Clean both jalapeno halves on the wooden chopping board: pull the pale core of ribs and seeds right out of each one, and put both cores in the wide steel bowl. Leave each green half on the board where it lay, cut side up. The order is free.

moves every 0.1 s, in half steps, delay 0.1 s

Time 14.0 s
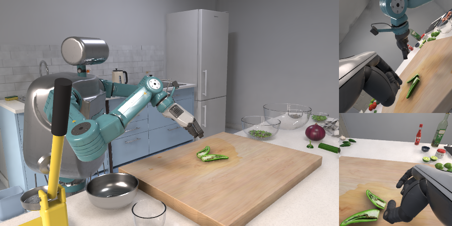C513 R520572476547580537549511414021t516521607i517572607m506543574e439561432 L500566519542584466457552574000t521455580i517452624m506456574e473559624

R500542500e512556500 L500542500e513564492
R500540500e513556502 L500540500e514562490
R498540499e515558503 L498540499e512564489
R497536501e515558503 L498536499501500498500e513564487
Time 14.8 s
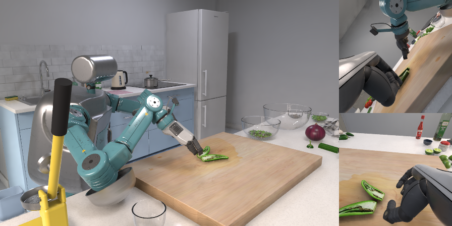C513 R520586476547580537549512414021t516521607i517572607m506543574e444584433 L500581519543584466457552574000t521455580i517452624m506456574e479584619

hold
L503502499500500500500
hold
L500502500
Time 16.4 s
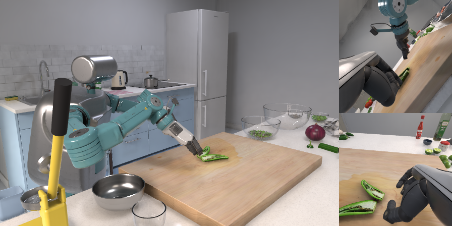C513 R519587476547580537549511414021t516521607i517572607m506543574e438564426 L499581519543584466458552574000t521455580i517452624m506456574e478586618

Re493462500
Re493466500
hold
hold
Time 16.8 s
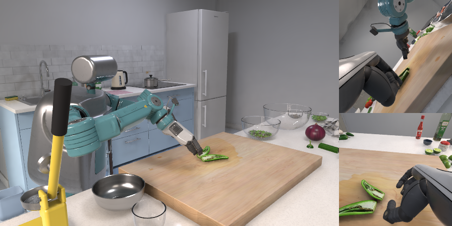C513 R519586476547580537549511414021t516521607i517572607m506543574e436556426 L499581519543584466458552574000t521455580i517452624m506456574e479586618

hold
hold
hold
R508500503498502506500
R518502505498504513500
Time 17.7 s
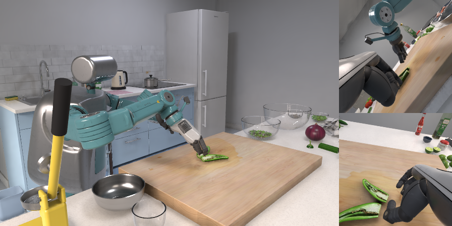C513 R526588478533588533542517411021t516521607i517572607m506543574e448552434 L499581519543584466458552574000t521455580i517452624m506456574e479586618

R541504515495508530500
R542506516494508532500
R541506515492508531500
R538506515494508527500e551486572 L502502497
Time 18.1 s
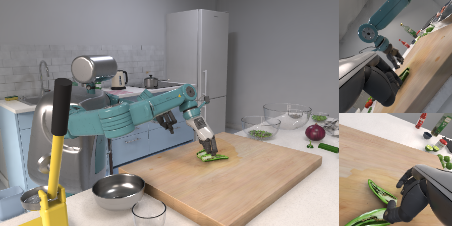C513 R533589481516595528533522408021t516521607i517572607m506543574e458549444 L499581519543584466458552574000t521455580i517452624m506456574e479586618

R533510512495508523500e544486569 L509506479500498500500
R530514510495506518500e535494561 L517510459499494497500
R520526506497504512500e523510539 L527514441499488497500
R511534502 L532518428499486497500
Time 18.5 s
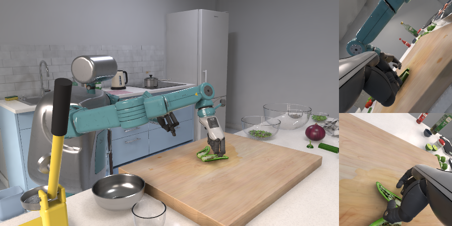C513 R539593483500597525524524406021t516521607i517572607m506543574e469548460 L503583511545583468455552572000t521455580i517452624m506456574e479586610

R504530501 L537520417499484497500e500472426
R502522501500500500500t500503500i500497500 L540522414499484497500e503444430
R502512501t501505500i501495500 L545520417499488497500e499432435
L550518423e494434436
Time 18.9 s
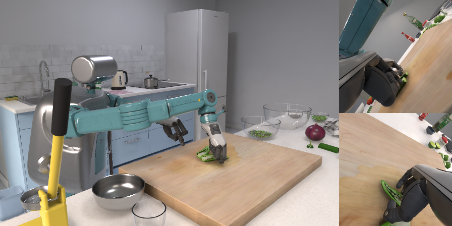C513 R540597484499597525524524406019t516523607i517570607m506543574e470550460 L510587496549583473448553567000t521455580i517452624m506456574e478581598

Rt501503500i501495500 L550514435498498499500e489442443
Ri500495500 L544510447e487452451
Rt500502500i500495500 L535508461e487464458
Ri499500500 L526504471498500499500e487482468
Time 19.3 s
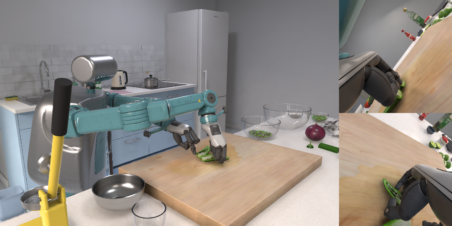C513 R540598484500597525524524406013t517527607i518565608m506543574e470550461 L520590482550583474447553566000t521455580i517452624m506456574e476568586

Rt500502499i501498499m500500499 L514502485
Rt500505497i501494497m500500497
Rt501508497i502491496
Rm500500497
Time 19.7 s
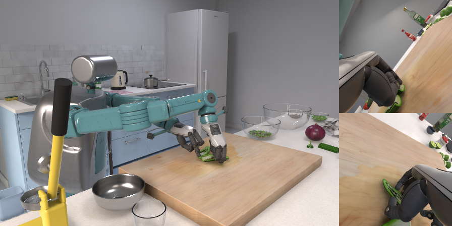C513 R540598484500597525524524406010t517528606i518564608m506543572e470550461 L523591480550582473448554566000t521455580i517452624m506456574e474566581

Rt501509497i502489495m500500497
Ri502489495m500500497
Ri502488494m500500497
Rm500500497 L503506499
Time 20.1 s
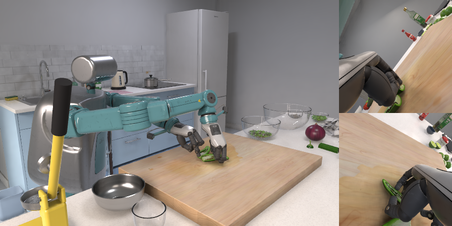C513 R540598484500597525524524406009t518530605i519564609m506544568e470550460 L523591480550582473448554566000t521455580i517452624m506456574e474566581

Rm500500497 L504512498
Ri501487493m500500497 L504516498
L506516499500498500500
Rm500501498 L511512502
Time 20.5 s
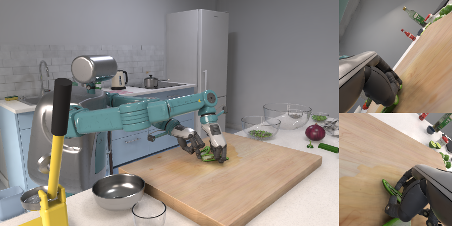C513 R540598484500597525524524406008t518530605i517563608m506544565e470550460 L523593479550582473447554566000t521455580i517452624m506456574e474567581

L514506504
L516502505
L516502508i499496502
L516502508i499497502
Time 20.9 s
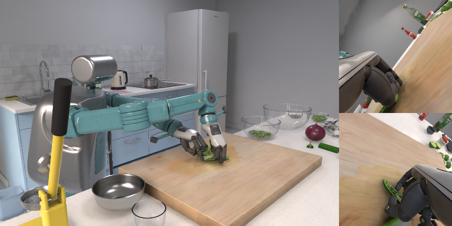C513 R540598484500597525524524406009t519530605i518563609m506545563e470550461 L526594480550582473447554566000t521455580i517452624m506456574e474568581

R498500499 L516502508
L516502505i500502499
L516502505i501503499
L509500504
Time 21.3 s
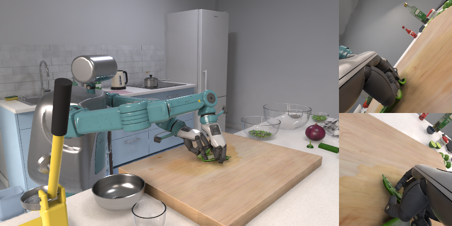C513 R540598483500597525524524406008t519530606i518563608m506545563e470550460 L530595482550582473447554566000t521455580i517452624m506456574e474569581

L502500501
L488490497
Rt499505498i502490494 L472480496i499499500
Rt500502499i501496498 L456474509e511480524
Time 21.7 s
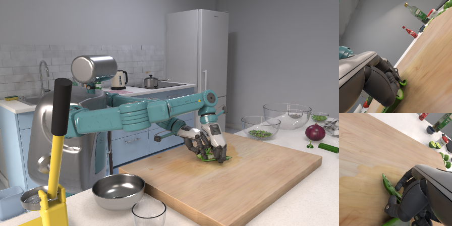C513 R540598483500597525524524406009t519530606i518563608m506545563e470550460 L528593481550582474447554566000t521456580i518454624m506456574e474568582

Rt500499500i500501500 L444474528
Rt500498500 L435480548i499498501
Rt500497500i500502500 L434486562i500498501
R504496501501506496500t499497500i499503500 L440486571
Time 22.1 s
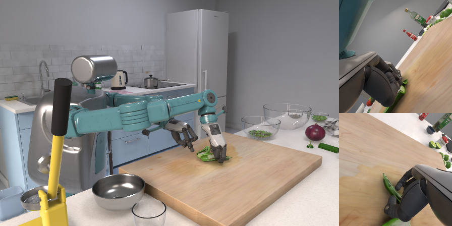C513 R540598483500597525524524406010t519529606i518564609m506545563e470550460 L516588489551582473447554565000t521456580i517454624m506456574e478565590

R510492499499512490500 L446484575e515486569
R512490500500516486500t499497500i500504499m500499504 L453480579e511480571
R513494499499520483500t499498500i500502499m500499505 L458478580
R513498499499522480500t499500501m500499507 L463480576
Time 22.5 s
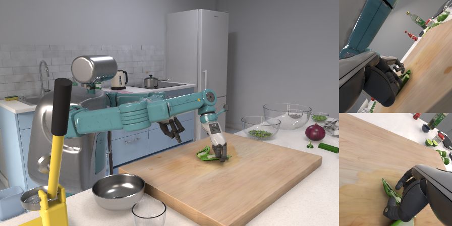C513 R542596483510597524517522404015t518526606i517568608m506544565e470550460 L505584506551582473447554565000t521456580i518452625m506456574e481563605

R514502500499524480500t499500501m500500508 L467482565
R513502499499524480500t499502500i500497499m500500505 L475486550
R512502500499520483500t500501500i500498500m500500503 L483488534
R509502501500516488500t500503499i500498499 L491494518e498486518
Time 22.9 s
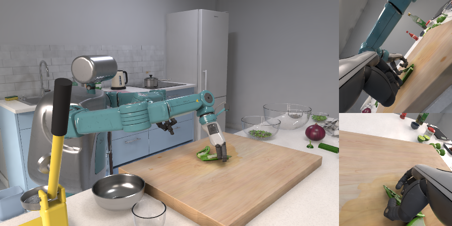C513 R546596483527594520503520402014t517526606i517567607m506543573e470551460 L499581518551582473447554565000t521456580i518452625m506456574e482562617

R507502500499510490500t500501500i500500501 Le498490506
R503500499499506494500
hold
hold
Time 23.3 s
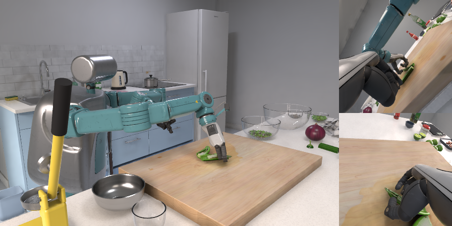C513 R547596483534592517497519402013t517527606i517567608m506543574e470551461 L498580520550582473447554566000t521456580i518452625m506456574e481561619

Rt500502500i500497500
Rt501504500i501494500
hold
Rt501503500i501494499
Rt500502500i500494500
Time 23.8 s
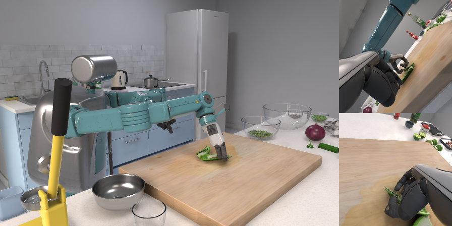C513 R547596483534592517497519402007t518530606i518562608m506543574e470551461 L498580520550582473447554566000t521456580i518452625m506456574e481560619

Rt500502500
Rt500503500i501495500
Rt500503500i501494500
Rt500504500i501494499
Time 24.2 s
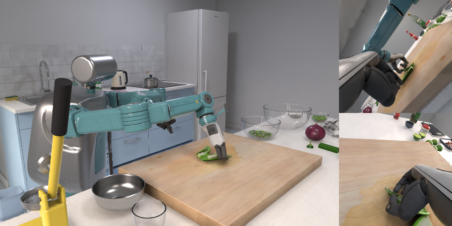C513 R547596483534592517497519402001t518533606i519556608m506543574e470551461 L498580520550582473447554566000t521456580i518452625m506456574e481560619

Rt500502500i500499500
Rt500501499i500498498
Rt500503497i501496496m500500498
Rt500504497i501494495m500500497
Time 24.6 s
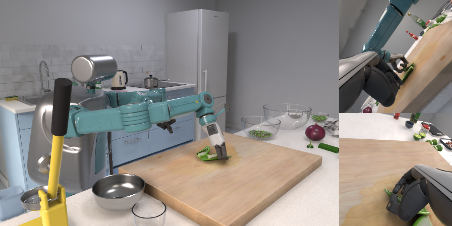C513 R547596483534592517497519402000t518535607i519554609m506543574e470551461 L498580520550582473447554566000t521456580i518452625m506456574e481561619

Ri501494496m500500497
Rt500506498i501493496m500500497
R500494500m500500497
R500484500m500500497
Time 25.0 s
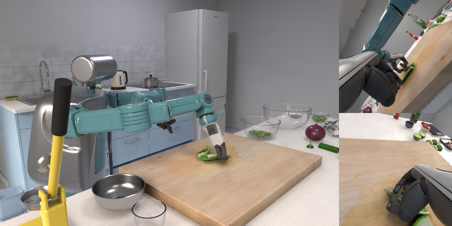C513 R547596483534592517497519402000t518535606i519554608m506543571e470551461 L498580520550582473447554566000t521456580i518452625m506456574e481561619

R500476500
R500472500m500500497
R500472500
R500476500m500500497
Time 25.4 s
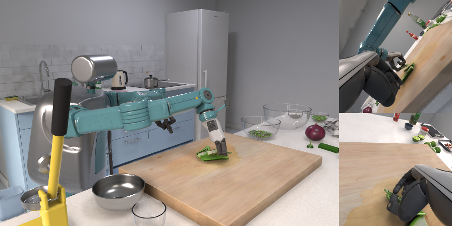C513 R547592483534592517497519402000t518535606i519554609m506543567e470549461 L498580520550582473447554566000t521456580i518452625m506456574e481560619

R500484500
hold
Rm500501498
hold
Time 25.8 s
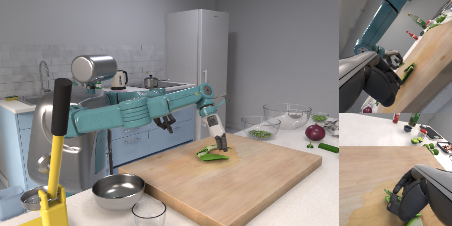C513 R547588483534592517497519402000t518535606i519554609m507544564e470548462 L498580520550582473447554566000t521456580i518452625m506456574e481561619

R498502499500498500500
R483500489501494498500
R463496476501488498500e468494443
R445492467501482498500e451490425
R434492462504478498500
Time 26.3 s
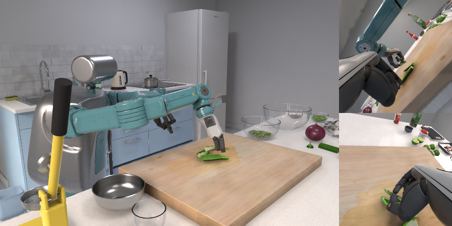C513 R543588480534592519502520402000t518535606i519554609m507544563e467547456 L498581520550582473447554566000t521456580i518452625m506456574e481561619

R425490454504474498500
R417490448502472497500
R415490447502470497500
R413490446504470498500
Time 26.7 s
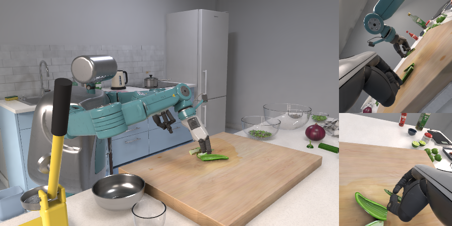C513 R527586471533591527521521404000t518535606i519554609m507544563e451549437 L498580520550582473447554566000t521456580i518452625m506456574e481561619

R413492446504472498500
R412494448503474499500
R412496448503474499500
R413498446502476497500
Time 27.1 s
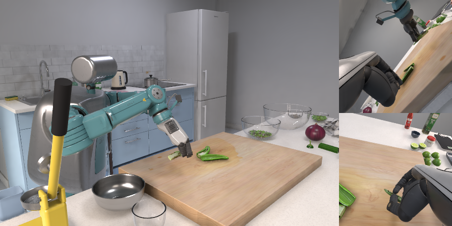C513 R508584460528589535541522411000t518535606i519554609m507544563e428555423 L498580520550582473447554566000t521456580i518452625m506456574e481561619

R413502446502478497500
R412502448503480499500
R412502448503480499500e391548498
R415504447501480498500e401554509 Le500502500
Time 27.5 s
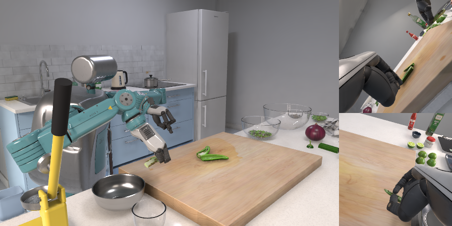C513 R489584449524588541555522420000t518535606i519554609m507544563e403564418 L498580520550582473447554566000t521456580i518452625m506456574e481561619

R420506450501482498500
R427510458503484499500
R441520466502490501500
R456528472
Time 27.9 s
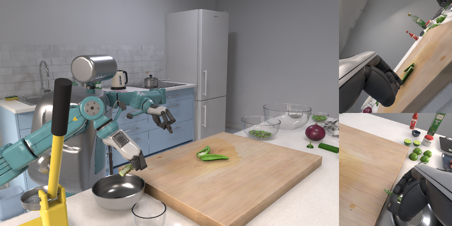C513 R471585439520587545566522428000t518535606i519554609m507544563e383575422 L498580520550582473447554566000t521456580i518452625m506456574e481561619

R468528479500498500500
R475522486
R487512494499500502500e488514507
R497504498
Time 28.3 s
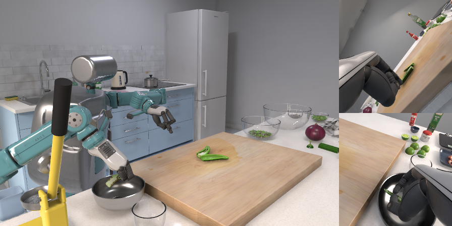C513 R463591435519587545568522430000t518535606i519554609m507544563e373580426 L498580520550582473447554566000t521456580i518452625m506456574e481561619

hold
hold
R500512500
R500526500
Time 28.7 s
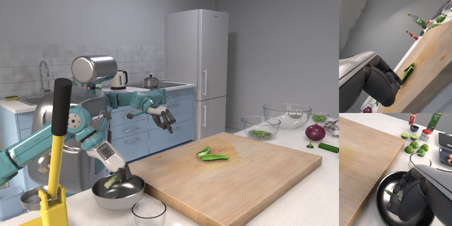C513 R463591434519587545567522429000t518535606i519554609m507544563e373581426 L498580520550582473447554566000t521456580i518452625m506456574e482561619

R500534500
R497536501501500498500
R499536502
R500532500e492512509
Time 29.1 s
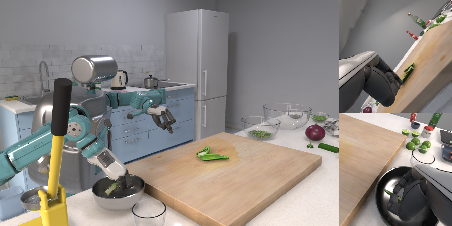C513 R463598435519587545567522429000t518535606i519554609m507544563e370582428 L498580520550582473447554566000t521456580i518452625m506456574e482561619

R500528500
R498522499
R500518500
R502512501
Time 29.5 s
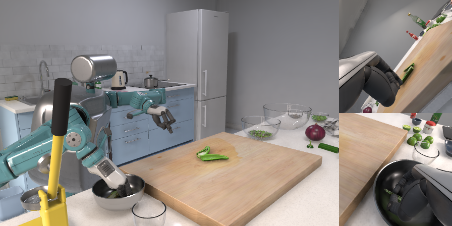C513 R463604434519587545567522429000t518535606i519554609m507544563e368584429 L498580520550582473447554566000t521456580i518452625m506456574e481561619

R500506500
Rt500504499i501494497m500501500
Rt500501500i500498499m500501500
Rt500499500i500501500m500499500
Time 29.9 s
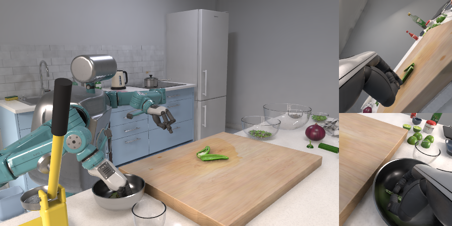C513 R463605434520587545568521429000t518535606i519554608m507544563e368584430 L498580520550582473447554566000t521456580i518452625m506456574e481561619

Ri500502500m500499500
Rt500498500i500503500
Rt500497500i500503500
Rt500497500
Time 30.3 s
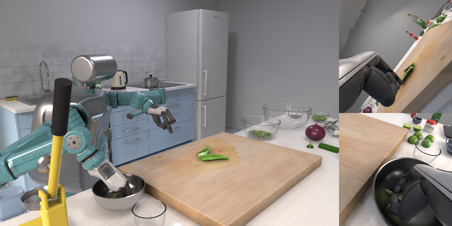C513 R463606435519587545567522429002t518533606i519556608m507544563e368584430 L498580520550582473447554566000t521456580i518452625m506456574e481561619

Rt500499500i499504500m500500504
Rt500502500m500499506
hold
Rt500502500m500500505
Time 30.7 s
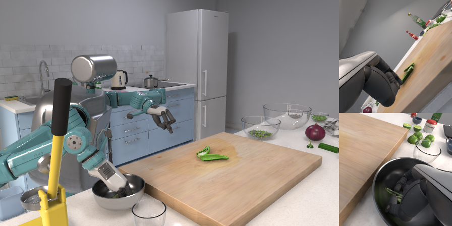C513 R463606435519587545567522429004t518532606i518560608m507543567e368584430 L498580520550582473447554566000t521456580i518452625m506456574e481561619

Rm500500505
hold
R500498500i500499500
R500484500m500501502 L499500504
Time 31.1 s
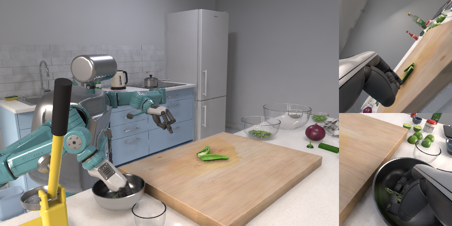C513 R463605435519587545567522429003t518534606i518561608m507543572e368584430 L498580520550582473447554566000t521456580i518452625m506456574e481561619

R500468500t500497500i500503499 L499500509500498500500
R503448502e519490486 L497500512502496501500
R509434508i500503500e537484479 L497500512503494499500
R521426519t499493500i499506500e552476472 L498500513501494498500
